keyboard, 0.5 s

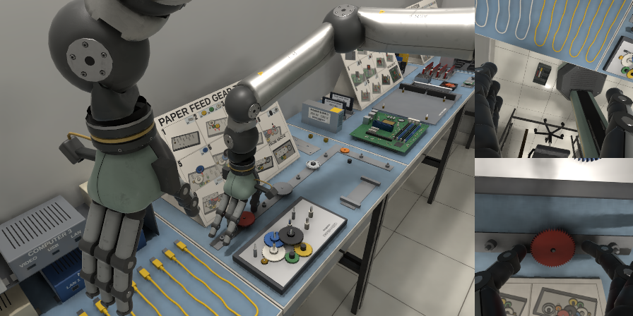R -13 603 647, -1 100 -2, -59 -2 -81, 67, tips 0 -44 145, 23 102 129, 0 42 146, -23 99 132. L -115 306 286, 0 100 0, 49 0 87, 126, tips 0 76 145, 23 -74 147, 0 -74 147, -23 -74 147. Base. Camera 1426, -3 55 84, 100 5 0

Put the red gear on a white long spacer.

R> f1 w1 x10 thumb 0 5 0 middle 0 -5 0 ring 0 -1 1
